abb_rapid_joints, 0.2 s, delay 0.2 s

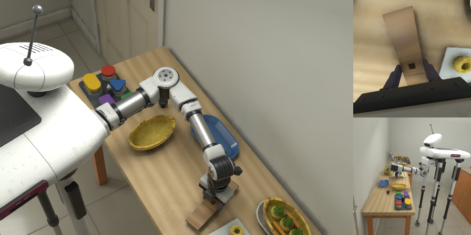R joints 0 98 94 111 84 84 65, 508 -381 33, 0 0 -100, 8 -100 0, 55. Torso joints 606. Base. Camera -113 -763 1418, 45 42 -79, 73 -69 5
MoveAbsJ [-0.5,97.5,93.6,111.0,84.4,84.0,65.4], vmax, fine, tool0;
g_MoveTo 55.1;
Set_torso [605.8];
Set_base [0.0,0.0,0.0];

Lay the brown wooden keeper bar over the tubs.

MoveAbsJ [-3.1,103.0,85.8,111.1,76.6,89.1,64.3], vmax, fine, tool0;
g_MoveTo 41.8;
Set_base [0.0,0.1,0.0];
